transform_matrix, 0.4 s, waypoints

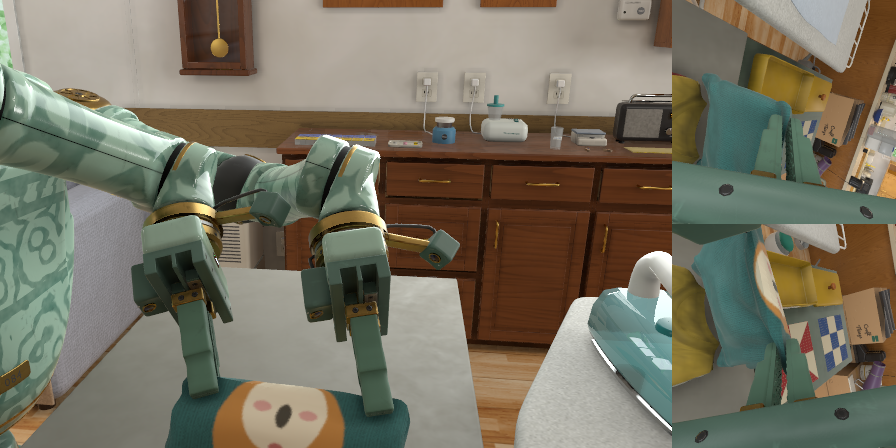R 559 -155 225, 51 -64 -58, 16 -60 79, 7. L 686 -121 219, 40 -68 -61, 17 -60 78, 6. Base. Camera 793 -497 487, -33 89 -31, 94 35 0
right matrix: 0.847 0.156 0.508 0.559 0.490 -0.596 -0.636 -0.155 0.204 0.788 -0.581 0.225; gripper: 0.007
left matrix: 0.901 0.170 0.400 0.686 0.417 -0.598 -0.685 -0.121 0.123 0.784 -0.609 0.219; gripper: 0.006
base: 0.000 0.000 0.000

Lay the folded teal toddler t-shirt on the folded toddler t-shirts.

right matrix: 0.849 0.150 0.507 0.528 0.490 -0.584 -0.647 -0.032 0.199 0.797 -0.570 0.130; gripper: 0.004
left matrix: 0.907 0.176 0.384 0.652 0.409 -0.589 -0.697 0.001 0.104 0.789 -0.606 0.123
